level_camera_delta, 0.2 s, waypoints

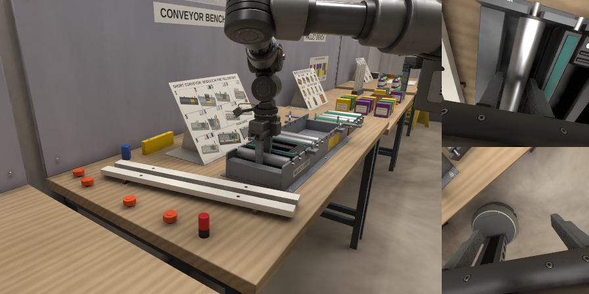R 779 167 1247, 0 100 0, 86 0 51, 110. L 129 326 850, 0 100 0, 58 0 81, 39. Base. Camera 1214, 0 33 95, 100 -1 0

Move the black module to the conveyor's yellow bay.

R500500500500499500500 L500478500501500500500 B500500500
